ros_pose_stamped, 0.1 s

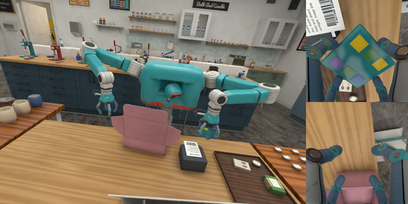R 309 -369 957, 0 0 -100, -59 81 1, 66, tips 0 -40 123, 39 0 123, 0 40 123, -40 0 123. L 347 233 940, 1 0 -100, -79 -62 -1, 85, tips 0 51 124, 48 0 123, 0 -47 123, -51 0 123. Base. Camera 1023 -41 1387, -91 -7 -41, -12 99 9
right_pose: {position: {x: 0.3092, y: -0.3692, z: 0.9574}, orientation: {x: 0.310, y: -0.951, z: -0.002, w: 0.001}}
right_gripper: {position: 0.0664}
right_thumb: {thumb_x: 0.0000, thumb_y: -0.0398, thumb_z: 0.1232}
right_index: {index_x: 0.0392, index_y: 0.0000, index_z: 0.1233}
right_middle: {middle_x: 0.0000, middle_y: 0.0400, middle_z: 0.1232}
right_ring: {ring_x: -0.0400, ring_y: 0.0000, ring_z: 0.1234}
left_pose: {position: {x: 0.3473, y: 0.2326, z: 0.9405}, orientation: {x: -0.899, y: 0.438, z: -0.003, w: 0.002}}
left_gripper: {position: 0.0852}
left_thumb: {thumb_x: 0.0000, thumb_y: 0.0513, thumb_z: 0.1237}
left_index: {index_x: 0.0478, index_y: 0.0000, index_z: 0.1234}
left_middle: {middle_x: 0.0000, middle_y: -0.0473, middle_z: 0.1232}
left_ring: {ring_x: -0.0506, ring_y: 0.0000, ring_z: 0.1233}
base: {forward: 0.0000, left: 0.0000, turn_left: 0.000}

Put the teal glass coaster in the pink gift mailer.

right_pose: {position: {x: 0.3085, y: -0.3698, z: 0.9571}, orientation: {x: 0.310, y: -0.951, z: -0.003, w: 0.001}}
right_thumb: {thumb_x: 0.0000, thumb_y: -0.0394, thumb_z: 0.1231}
right_index: {index_x: 0.0388, index_y: 0.0000, index_z: 0.1232}
right_middle: {middle_x: 0.0000, middle_y: 0.0393, middle_z: 0.1232}
right_ring: {ring_x: -0.0394, ring_y: 0.0000, ring_z: 0.1234}
left_pose: {position: {x: 0.3475, y: 0.2317, z: 0.9415}, orientation: {x: -0.899, y: 0.438, z: -0.003, w: 0.003}}
left_gripper: {position: 0.0703}
left_thumb: {thumb_x: 0.0000, thumb_y: 0.0423, thumb_z: 0.1236}
left_index: {index_x: 0.0332, index_y: 0.0000, index_z: 0.1222}
left_middle: {middle_x: 0.0000, middle_y: -0.0333, middle_z: 0.1220}
left_ring: {ring_x: -0.0351, ring_y: 0.0000, ring_z: 0.1231}
base: {forward: 0.0002, left: 0.0029, turn_left: -0.078}
